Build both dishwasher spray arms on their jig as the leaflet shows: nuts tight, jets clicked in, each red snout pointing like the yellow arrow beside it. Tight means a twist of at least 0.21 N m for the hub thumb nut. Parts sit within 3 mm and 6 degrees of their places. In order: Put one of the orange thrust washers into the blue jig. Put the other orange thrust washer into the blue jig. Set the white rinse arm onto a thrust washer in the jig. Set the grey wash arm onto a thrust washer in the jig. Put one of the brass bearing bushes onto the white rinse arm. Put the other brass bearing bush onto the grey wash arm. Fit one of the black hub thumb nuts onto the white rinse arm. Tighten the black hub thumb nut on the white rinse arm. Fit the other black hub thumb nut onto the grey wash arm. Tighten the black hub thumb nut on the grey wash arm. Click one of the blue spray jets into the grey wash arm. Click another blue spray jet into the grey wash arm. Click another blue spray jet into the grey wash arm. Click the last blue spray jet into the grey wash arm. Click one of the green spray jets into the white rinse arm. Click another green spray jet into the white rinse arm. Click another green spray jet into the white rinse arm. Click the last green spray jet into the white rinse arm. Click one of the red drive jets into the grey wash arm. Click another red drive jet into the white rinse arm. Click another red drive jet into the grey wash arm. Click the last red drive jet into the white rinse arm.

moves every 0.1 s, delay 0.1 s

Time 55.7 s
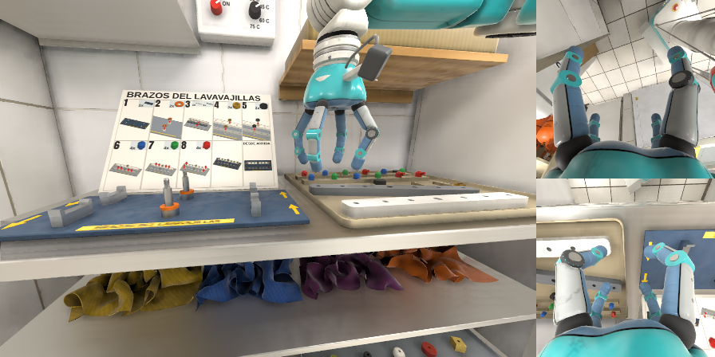C512 R534508322502600504422499563068t500459623i541500623m500541623r459500623e605450323 L403498225500600501582500557126t500573623i573500623m500427623r427500623e380455157 E466512

R551505506499499501500
R550506506499499501500
R550507506499499500500
R551508506499499500500
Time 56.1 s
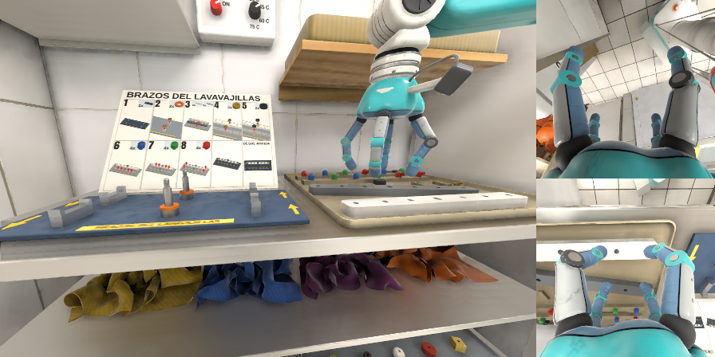C512 R556511325500600502421499561068t500459623i541500623m500541623r459500623e625453304 L403498225500600501582500557126t500573623i573500623m500427623r427500623e380455157 E466512

R550510506499499500500
R544511505499499500500e520506462
R538512505e515506469
R528510504
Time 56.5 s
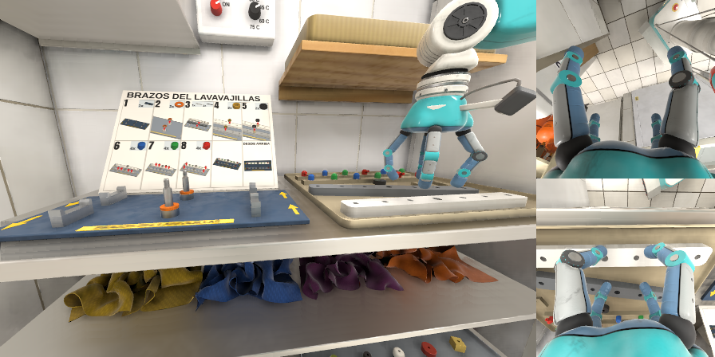C512 R575517327500600500420500560068t500459623i541500623m500541623r459500623e635455286 L403498225500600501582500557126t500573623i573500623m500427623r427500623e380455157 E466512

R519507502
R509503500500500500500
R503500500
hold
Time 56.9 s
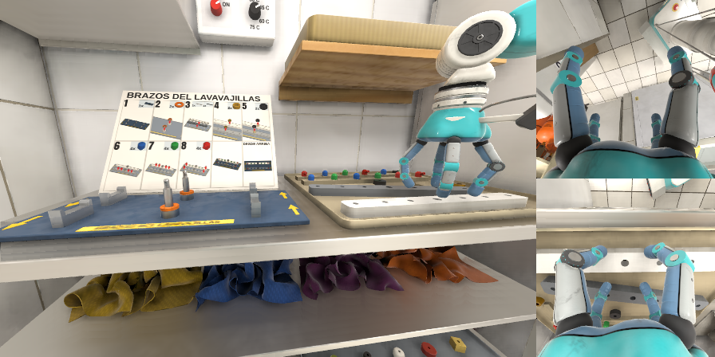C512 R580519327500600500420500560068t500459623i541500623m500541623r459500623e637455282 L403498225500600501582500557126t500573623i573500623m500427623r427500623e380455157 E466512

hold
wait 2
R500503500
R499509500500499500500
R499511500
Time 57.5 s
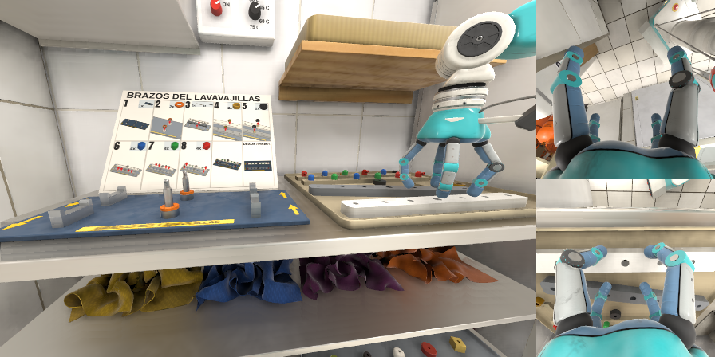C512 R580521328500600500420500560068t500459623i541500623m500541623r459500623e636455283 L403498225500600501583500557126t500573623i573500623m500427623r427500623e380455157 E466512

R500511500
R500510499
R500508499
hold
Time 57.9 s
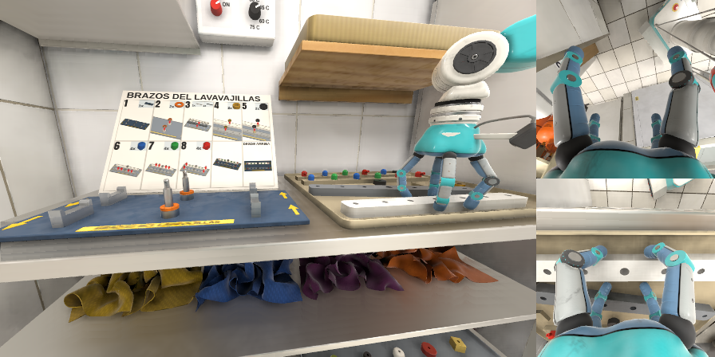C512 R580526327500600500420500559068t500459623i541500623m500541623r459500623e636455284 L403498225500600501583500557126t500573623i573500623m500427623r427500623e380455157 E466512

R501500500
hold
Rt500505500i495500500m500495500r505500500
hold
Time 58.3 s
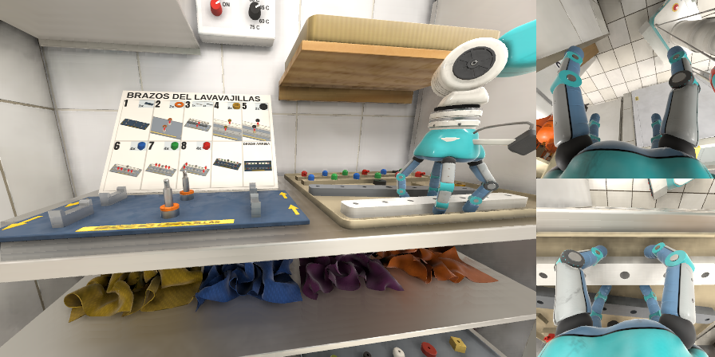C512 R580527328500600500420500559068t500459623i541500623m500541623r459500623e636455284 L403498225500600501582500557126t500573623i573500623m500427623r427500623e380455157 E466512

Rt500505500i495500500m500495500r505500500
Rt500506500i495500500m500495500r505500500
Rt500506500i495500500m500495500r505500500
Rt500506500i495500500m500495500r505500500
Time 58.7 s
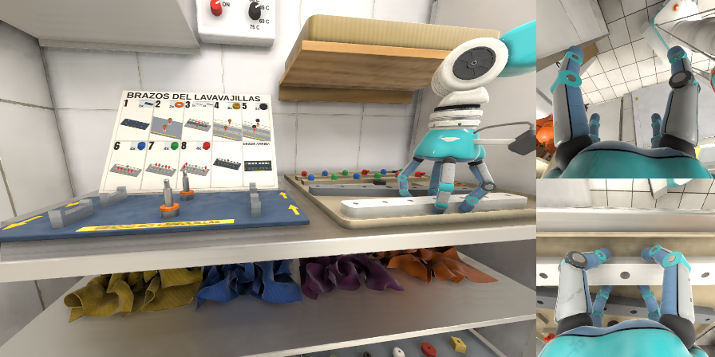C512 R580527328500600500420500559055t500466624i535500623m500535623r465500623e636455284 L403498225500600501582500557126t500573623i573500623m500427623r427500623e380455157 E466512

Rt500501500i495500500m500499500r502500500
Rt500505498i494500498m500494498r507500498
Rt500512496i485500495m500484495r516500495
Rt500519493i476500491m500475491r525500491
Ri476500490m500475490r525500490
R500495500t500518493
R500489500
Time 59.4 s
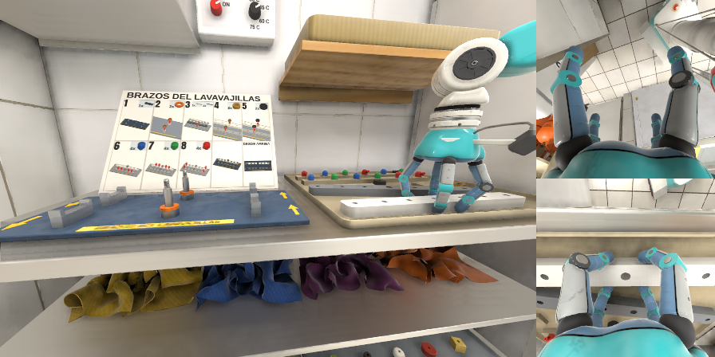C512 R580527328500600500420500559048t500470623i531500623m500531622r469500623e636455284 L403498225500600501583500557126t500573623i573500623m500427623r427500623e380455157 E466512

R497482500i477500491
R493477500499499501500
R482474501499497501500
R468475502499496501500
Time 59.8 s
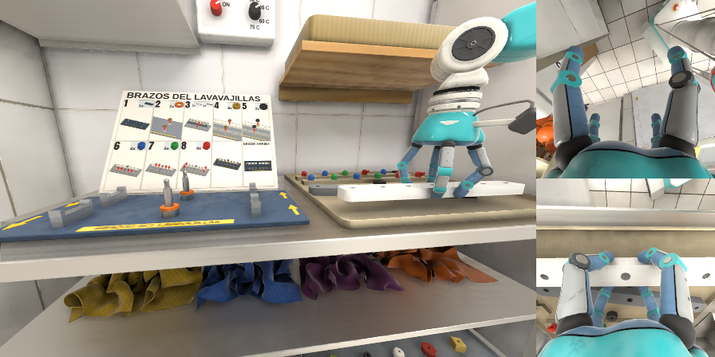C512 R576518328499600499418500558048t500470623i530500622m500531622r469500623e635455286 L403498225500600501583500557126t500573623i573500623m500427623r427500623e380455157 E466512

R457478503498495502500
R451481503498495502500
R449483503499496501500
R448485502500497501500
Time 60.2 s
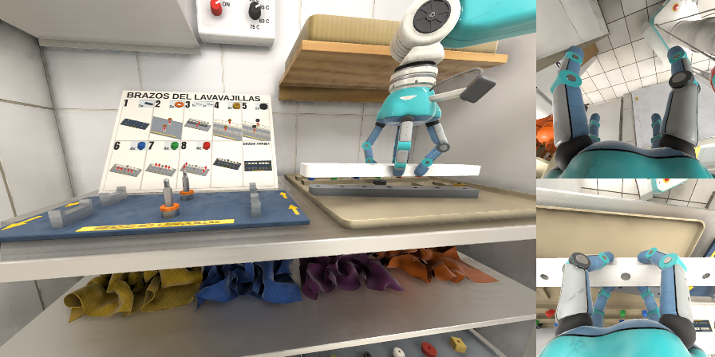C512 R556510329497600497415499552048t500470623i530500622m500531622r469500623e625453305 L403498225500600501583500557126t500573623i573500623m500427623r427500623e380455157 E466512

R448487502500498500500
R448488502e455492539
R447489502501500499500e451489534
R447489502501502498500
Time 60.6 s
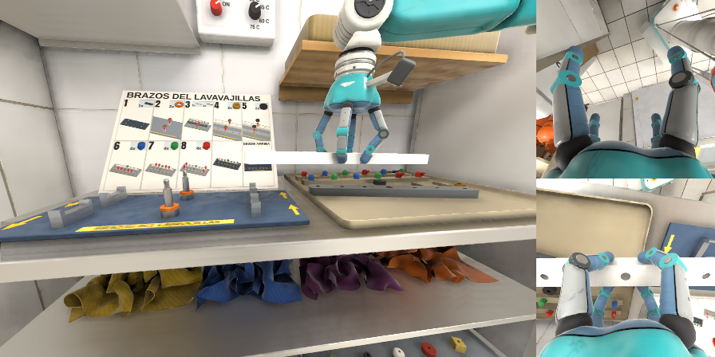C512 R536506330498600497414500551048t500470623i530500622m500531622r469500623e611451319 L403498225500600501583500557126t500573623i573500623m500427623r427500623e380455157 E466512

R447490501501503498500
R448490502502503498500
R448491502502504498500
R447492503502504498500
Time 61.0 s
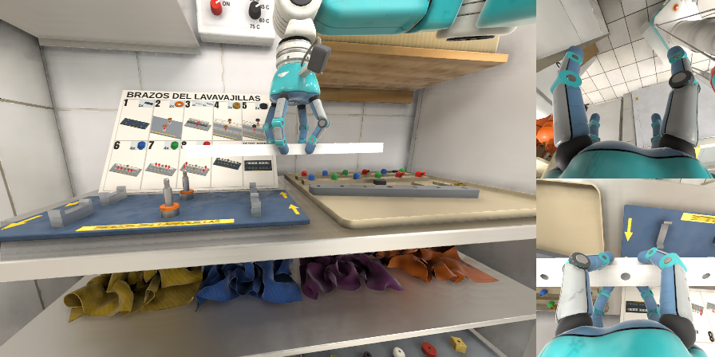C512 R512503332502600499416502554048t500470623i530500622m500531622r469500623e587447330 L403498225500600501583500557126t500573623i573500623m500427623r427500623e380454157 E466512

R447495504503503499500
R447497505503503500500e447497501
R448500506502503501500e448499498
R448503507502502501500
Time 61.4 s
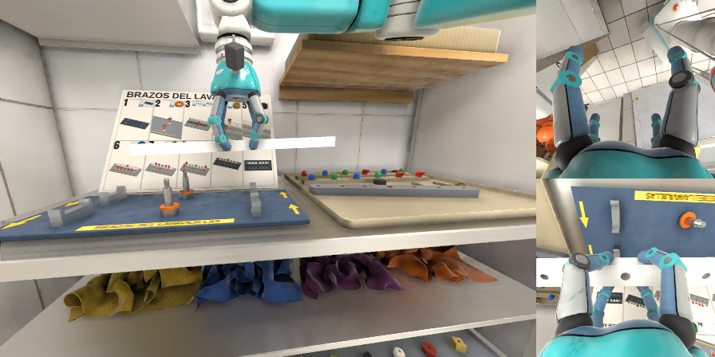C512 R486502334504600502420502559048t500470623i530500622m500531622r469500623e556446333 L403498225500600501583500557126t500573623i573500623m500427623r427500623e380454157 E466512

R452508507501502502500
R457512506499501503500
R466512504498500503500
R477509503499500502500
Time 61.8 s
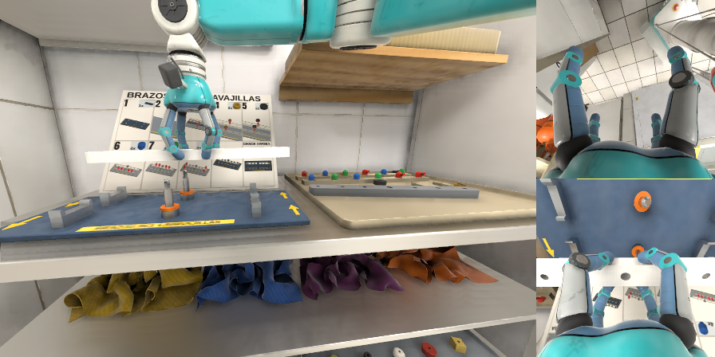C512 R467507337501600501421501561048t500470623i530500622m500531622r469500623e539452331 L403498225500600501583500556126t500573623i573500623m500427623r427500623e380455157 E466512

R487505501499501502500
R496501500
hold
hold
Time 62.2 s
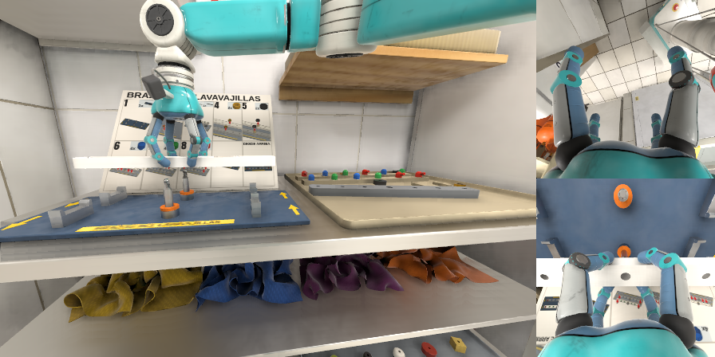C512 R463510337500600500421500562048t500470623i530500622m500531622r469500623e536454331 L403498225500600501583500556126t500573623i573500623m500427623r427500623e380455157 E466512

R500498499
R501500499501499500500
R502503498
R503506497
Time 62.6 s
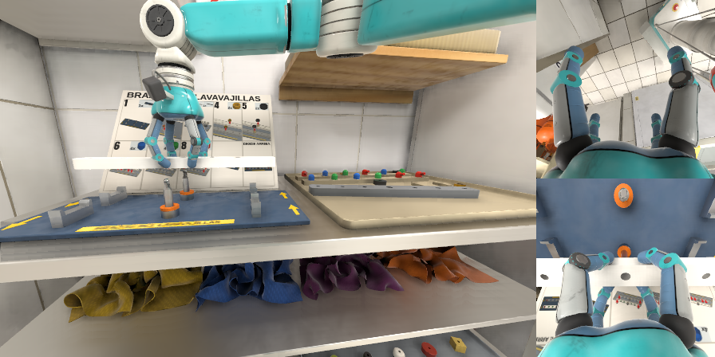C512 R463510337500600501421499561048t500470623i530500622m500531622r469500623e536454331 L403498225500600501583500557126t500573623i573500623m500427623r427500623e380455157 E466512

R502507498
R501509499
R500512499
R500514499
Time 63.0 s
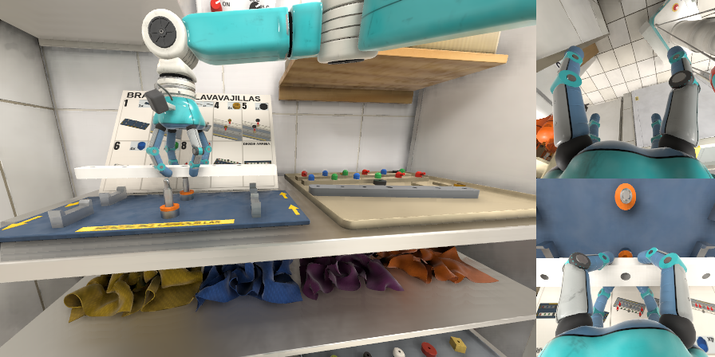C512 R464516337500600501421499561048t500470623i530500622m500531622r469500623e536457332 L403498225500600501582500557126t500573623i573500623m500427623r427500623e380455157 E466512

R500512499e497503500
R501510500
R501508499
R501506500t500509497i488500496m499488496r513500496
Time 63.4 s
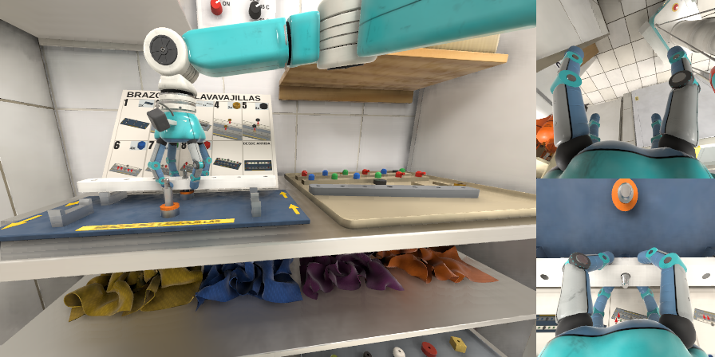C512 R464521337500600501421499561048t500470623i530500622m500531622r469500623e536458332 L403498225500600501583500556126t500573623i573500623m500427623r427500623e380455157 E466512

Rt500501500i500500501m500499500r501500500
Rt500499500i501500500m500501500r499500500
Rt500498500i502500500m500502500r498500500
Rt500497500i503500500m500503500r497500500
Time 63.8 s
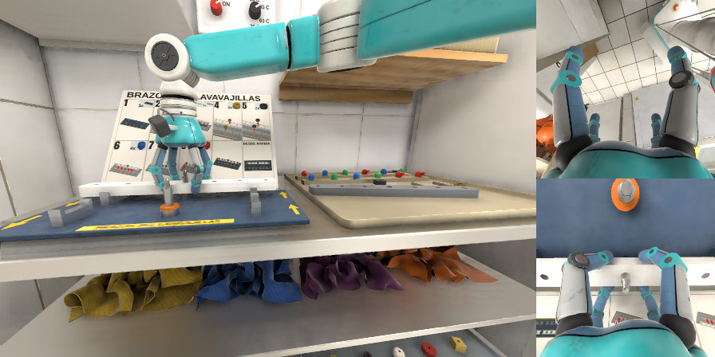C512 R464522337500600501421499561052t500468623i533500623m500533623r467500623e536459332 L403498225500600501582500557126t500573623i573500623m500427623r427500623e380454157 E466512

Rt500492500i507500500m500507500r493500500
Rt500491500i508500500m500508500r492500500
Rt500494500i506500500m500505500r495500500
Rt500498500i503500500r498500500
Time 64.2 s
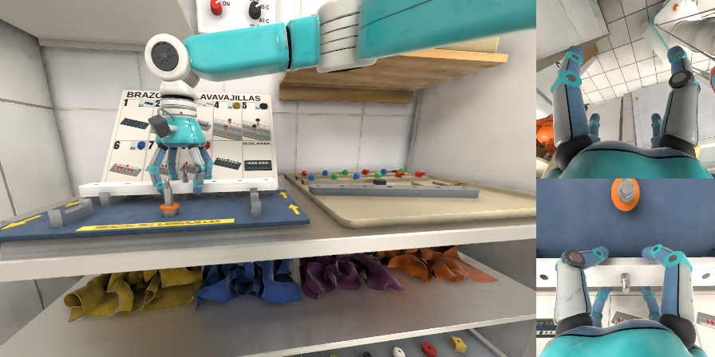C512 R464522337500600501421499561066t500460623i539500623m500540623r460500623e536459332 L403498225500600501582500557126t500573623i573500623m500427623r427500623e380455157 E466512

Rt500501500
Rt500501500
hold
hold
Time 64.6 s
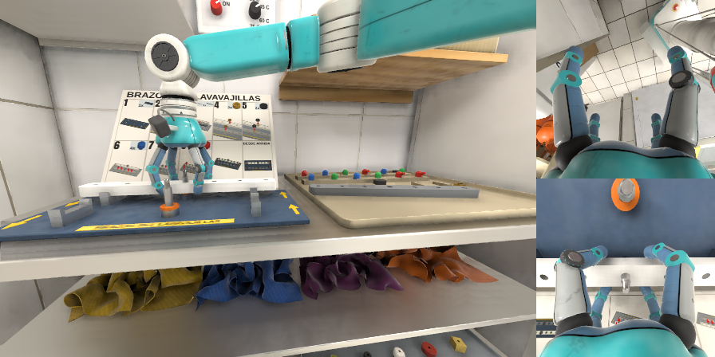C512 R464522337500600501421499561067t500460623i540500623m500540623r460500623e536459332 L403498225500600501582500557126t500573623i573500623m500427623r427500623e380454157 E466512

R501490499
R501482499
R501475499501500499500
R503472499
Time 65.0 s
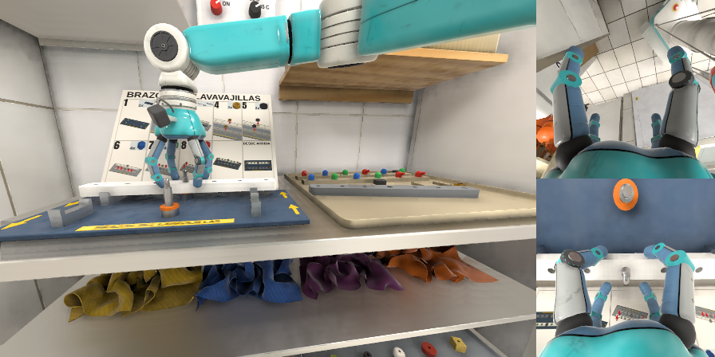C512 R464516337500600501421500561067t500460623i540500623m500540623r460500623e536456331 L403498225500600501583500557126t500573623i573500623m500427623r427500623e380455157 E466512

R510473498502501499500
R521477498503502498500t500499500i501500500r499500500
R535483498504503497500
R546489498504504497500e538485505
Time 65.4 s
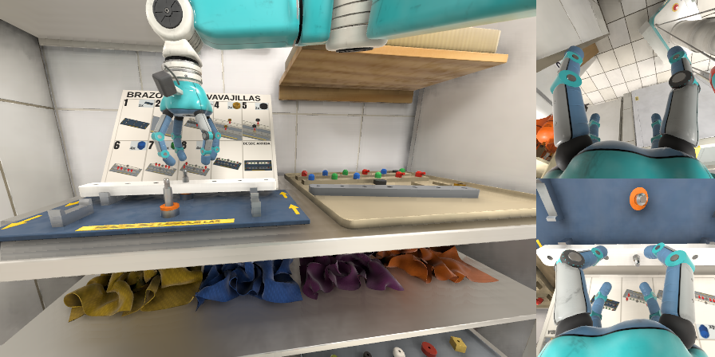C512 R470507337503600505422499562068t500459623i541500623m500540623r459500623e540451331 L403498225500600501583500557126t500573623i573500623m500427623r427500623e380454157 E466512

R551495499503504497500e545486504
R553498500503503498500
R554500501502503498500
R554502501502503499500
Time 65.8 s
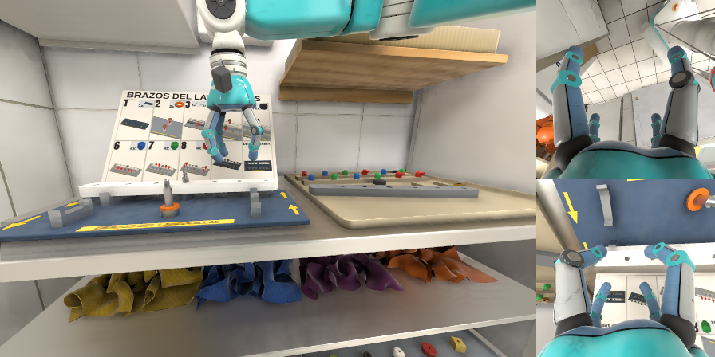C512 R496506337507599510426498567068t500459623i541500623m500540623r459500623e565446333 L403498225500600501583500557126t500573623i573500623m500427623r427500623e380455157 E466512

R554502502502502500500
R553503502501502501500
R553504502501502501500
R554504503502502501500
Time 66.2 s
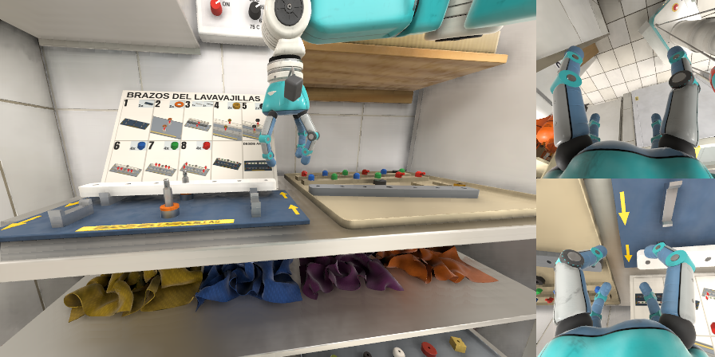C512 R519508338505599512428495569068t500459623i541500623m500540623r459500623e589447330 L403498225500600501583500557126t500573623i573500623m500427623r427500623e380455157 E466512

R554505504502502501500
R553505506502502501500
R552506509502502502500
R552507511502502503500
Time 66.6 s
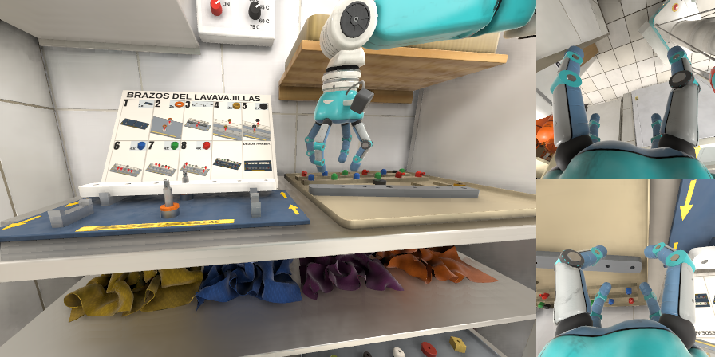C512 R542511341503599515430491571068t500459623i541500623m500540623r459500623e612451318 L403498225500600501582500557126t500573623i573500623m500427623r427500623e380455157 E466512

R551508513501502503500
R549509515499502503500
R546510515496502502500
R541510512494502501500
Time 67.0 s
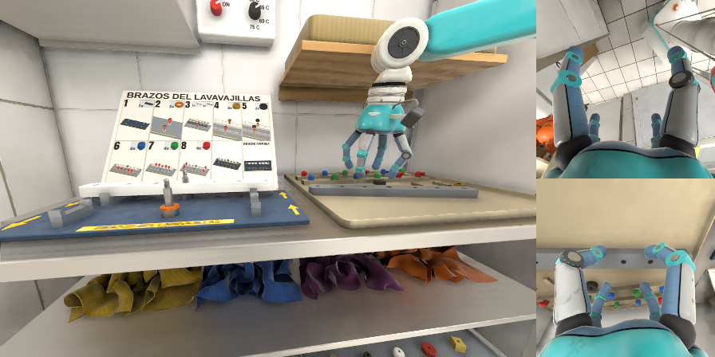C512 R564516347499599513433489573068t500459623i541500623m500540623r459500623e627454303 L403498225500600501582500557126t500573623i573500623m500427623r427500623e380455157 E466512

R530508508494501500500
R520506504494501499500
R510502502
R503499500
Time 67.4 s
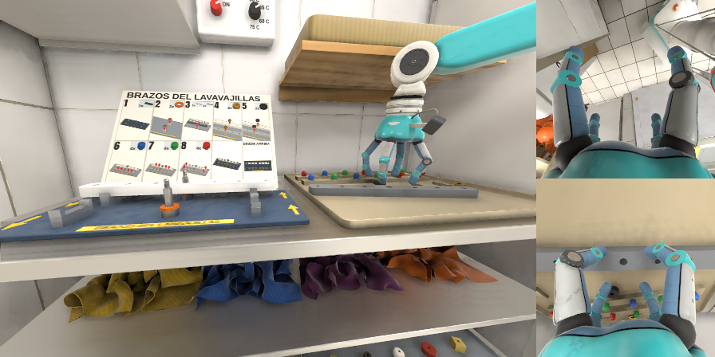C512 R573519349499600505434495575068t500459623i541500623m500540623r459500623e629454300 L403498225500600501583500557126t500573623i573500623m500427623r427500623e380455157 E466512

R500498499500500500500
hold
R500499500
R500504500499499500500
R500509500497499500500
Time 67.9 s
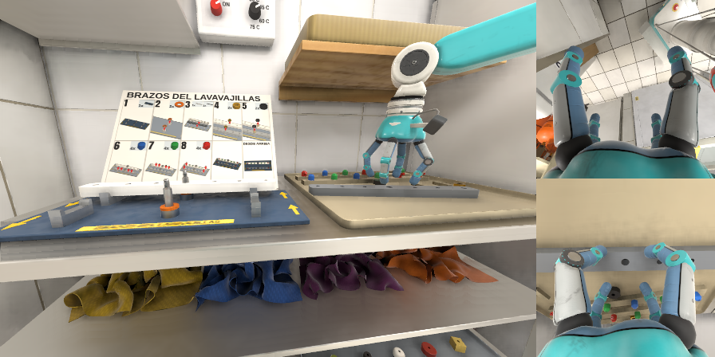C512 R573519349499600505434496575068t500459623i541500623m500540623r459500623e629454300 L403498225500600501583500557126t500573623i573500623m500427623r427500623e380455157 E466512

R500511500497500499500
R500511500498500499500
R500510500498500500500
R500509500
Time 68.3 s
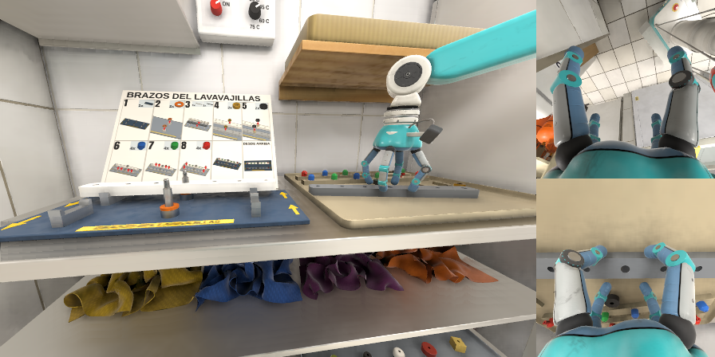C512 R573525349500600501433499574068t500459623i541500623m500540623r459500623e627455303 L403498225500600501583500557126t500573623i573500623m500427623r427500623e380455157 E466512

hold
R500500499
hold
Rt500505500i495500500m500495500r505500500
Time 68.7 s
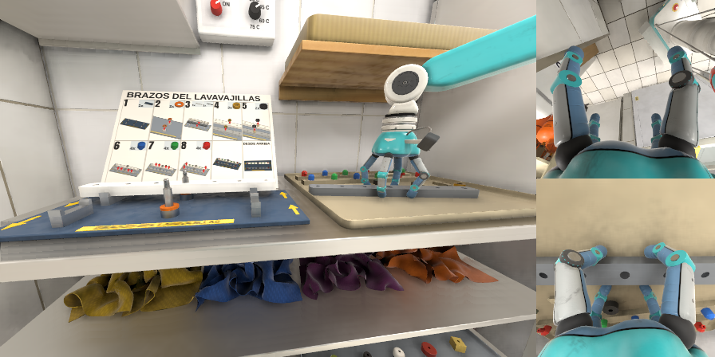C512 R573527349500600500433500574068t500459623i541500623m500540623r459500623e627455303 L403498225500600501582500557126t500573623i573500623m500427623r427500623e380455157 E466512

hold
Rt500505500i495500500r505500500
Rt500505500i495500500m500496500r505500500
Rt500505500i495500500m500496500r505500500
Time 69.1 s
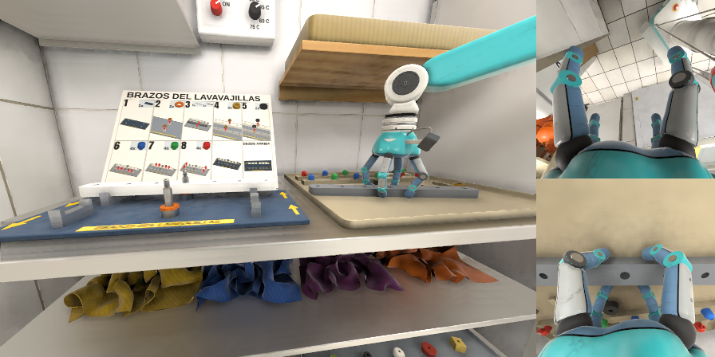C512 R573527349500600500433500574059t500464623i536500623m500536623r464500623e627455303 L403498225500600501582500557126t500573623i573500623m500427623r427500623e380455157 E466512

Rt500505500i495500500m500496500r505500500
Rt500501500i495500500m500496500r505500500
Rt500504499i495500499m500495499r505500499
Rt500511497i486500496m500486496r514500496
Rt500518494i477500491m500477492r523500491
Rt500518493i475500490m500476491r525500490
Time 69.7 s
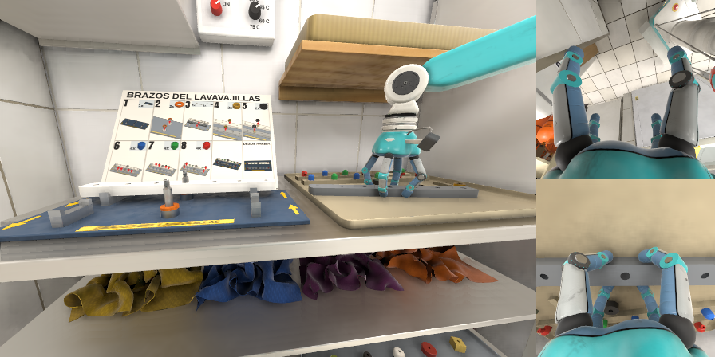C512 R573527349500600500433500574048t500470623i531500623m500531622r469500623e627455303 L403498225500600501583500557126t500573623i573500623m500427623r427500623e380455157 E466512

hold
Ri477500491
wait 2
R500492500
R500487499
R496486497503499501500
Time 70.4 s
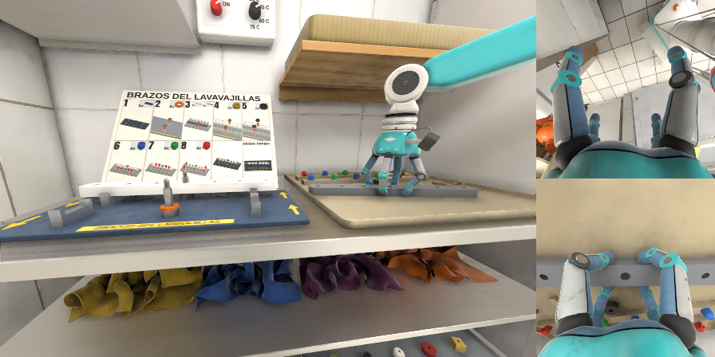C512 R573526349500600500433500574048t500470623i531500623m500531622r469500623e627455303 L403498225500600501583500557126t500573623i573500623m500427623r427500623e380455157 E466512

R491487494505498501500
R481487489505498501500
R471486485503498501500
R462485481500497502500
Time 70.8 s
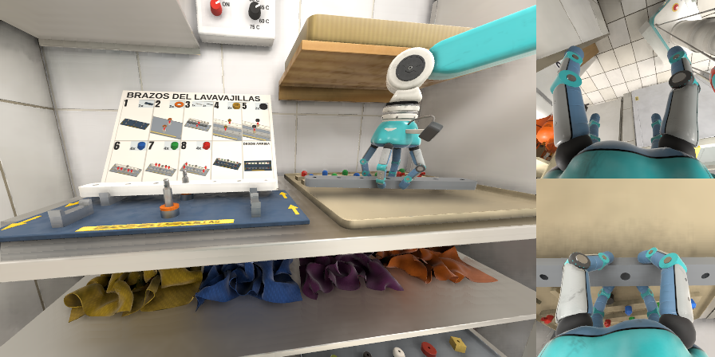C512 R569521347499600506432495573048t500470623i531500623m500531622r469500623e627454302 L403498225500600501582500557126t500573623i573500623m500427623r427500623e380455157 E466512

R457484480498497502500
R454484480497497501500
R453485482497497500500e470491529
R453486485498497500500
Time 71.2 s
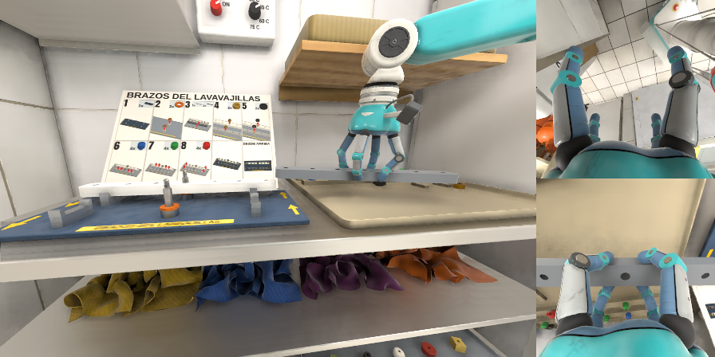C512 R548515338497600504428495570048t500470623i531500623m500531622r469500623e616452315 L403498225500600501583500556126t500573623i573500623m500427623r427500623e380455157 E466512

R451485487499497500500
R451487487498497500500
R451487488
R451488488499498500500
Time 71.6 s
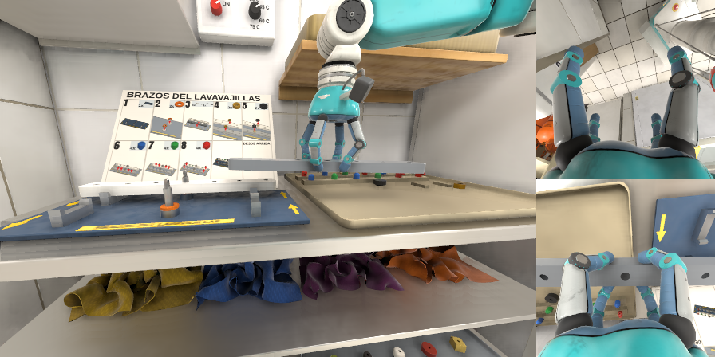C512 R526509332497600501425497567048t500470623i531500623m500531622r469500623e597448326 L403498225500600501583500557126t500573623i573500623m500427623r427500623e380454157 E466512

R451490487500498499500e449489516
R450491486500498499500e447490512
R451492486e449493508
R451494486501498499500e447494504
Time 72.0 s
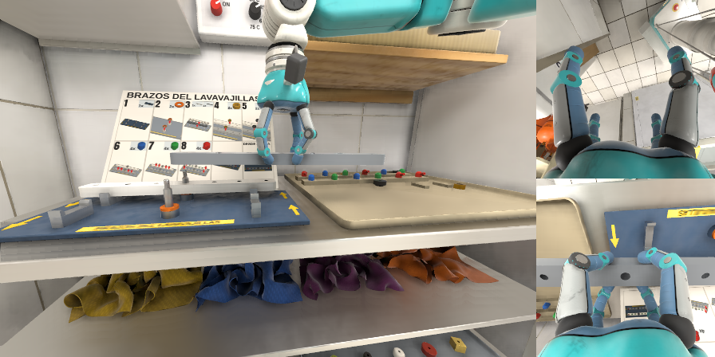C512 R504506326499600501424499565048t500470623i531500623m500531622r469500623e574444332 L403498225500600501582500557126t500573623i573500623m500427623r427500623e380455157 E466512

R450495486
R450498486501498499500
R452500487
R456504488500499500500
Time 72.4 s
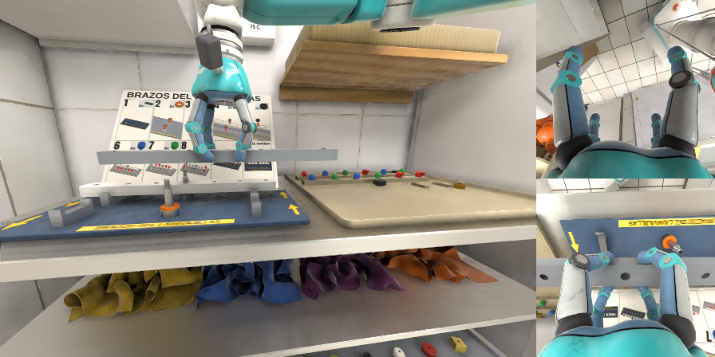C512 R485505321501600502422500563048t500470623i531500623m500531622r469500623e556443332 L403498225500600501583500557126t500573623i573500623m500427623r427500623e380455157 E466512

R462506489499498501500e461505492
R472506491
R483504494
R492502497
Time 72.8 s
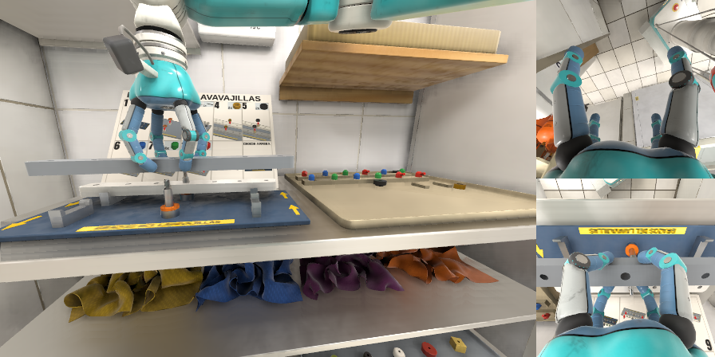C512 R467509316501600501421500561048t500470623i531500623m500531622r469500623e538446329 L403498226500600501582500557126t500573623i573500623m500427623r427500623e380455157 E466512

hold
hold
R501498499
hold
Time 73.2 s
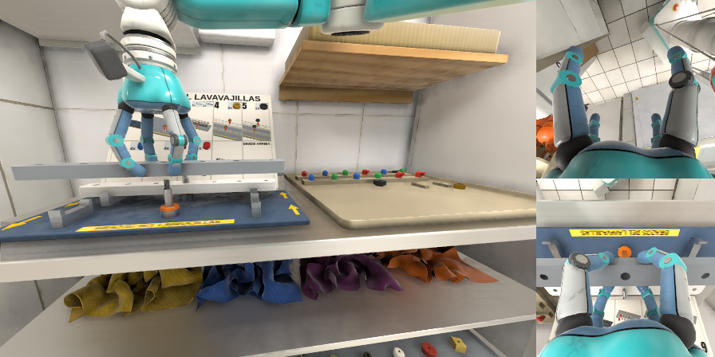C512 R466510316500600501421500561048t500470623i531500623m500531622r469500623e537447328 L403498225500600501583500556126t500573623i573500623m500427623r427500623e380455157 E466512

R501501499500499501500
R502505499
R502507499
R501508499
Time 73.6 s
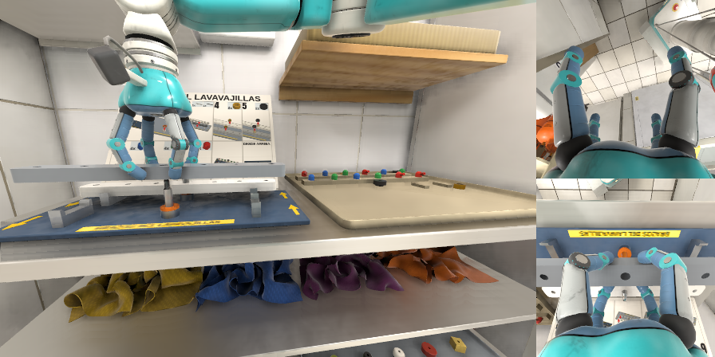C512 R466511316499600501420499561048t500470623i531500623m500531622r469500623e537447329 L403498225500600501583500557126t500573623i573500623m500427623r427500623e380455157 E466512

R501511499
R501513500
R500513500t500516494m499477491
R501512499
